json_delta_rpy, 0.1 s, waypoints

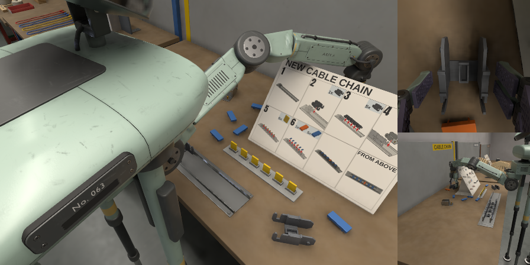R 799 -331 36, 0 0 -100, -88 47 0, 80. Base. Camera -62 -371 643, 58 46 -67, 60 -80 -4

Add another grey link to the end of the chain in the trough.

{"arm": {"position": {"x": -0.6, "y": -0.3, "z": 0.8}, "rotation": {"roll": 0.2, "pitch": -0.1, "yaw": -0.6}, "grip": 0.34}, "base": {"forward": 0.0, "left": 0.2, "turn_left": 0.0}}
